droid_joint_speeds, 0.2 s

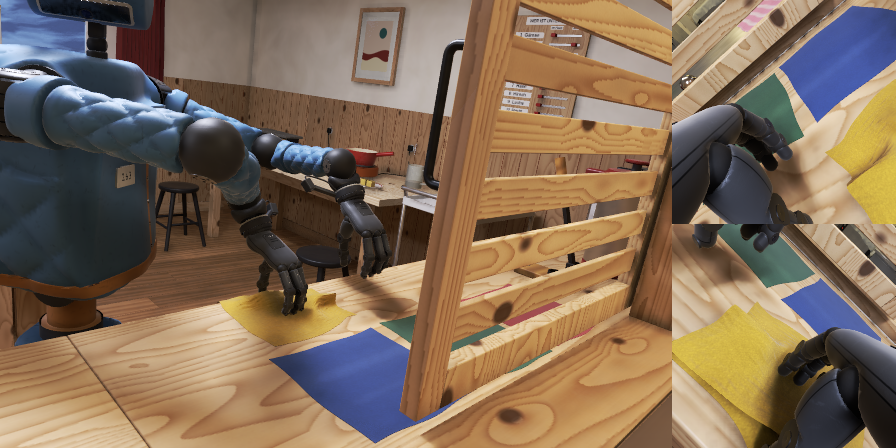R joints 93 14 -114 109 52 -94 136, 467 -73 16, 2 0 -100, 84 -55 2, 77, tips 17 0 124, 28 93 125, 6 95 125, -17 93 121. L joints 76 16 -72 75 61 -60 12, 613 -4 83, 0 0 -100, -71 71 0, 53, tips 17 -12 124, 27 -82 125, 6 -82 125, -16 -83 121. Torso joints 367. Camera 575 -1047 439, -1 97 -25, 99 5 12

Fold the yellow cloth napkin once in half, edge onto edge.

[0.00, 0.02, 0.00, -0.03, -0.01, 0.04, -0.04, 0.00, 0.004, -0.066, -0.028, 0.005, 0.040, -0.009, 0.000, 0.030, 0.000, -0.004, 0.047, 0.001, 0.00, 0.00, 0.00, 0.00, 0.00, 0.00, 0.00, 0.44, 0.000, 0.000, 0.000, 0.000, 0.000, 0.000, 0.000, 0.000, 0.000, 0.000, 0.000, 0.000, 0.000]
